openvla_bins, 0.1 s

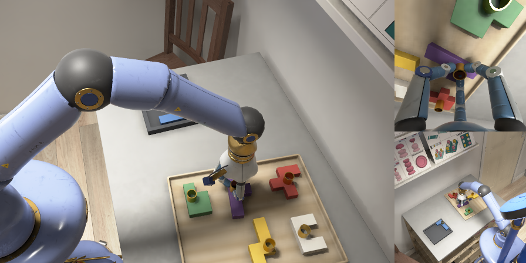R 96 140 932, -1 61 79, -10 -79 60, 19, tips 0 -18 144, 14 8 144, -16 9 144. Base. Camera 864, 1 -61 -79

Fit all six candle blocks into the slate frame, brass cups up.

128 127 126 128 128 128 8 128 128 128 128 128 128 128 128 128 128 128 128
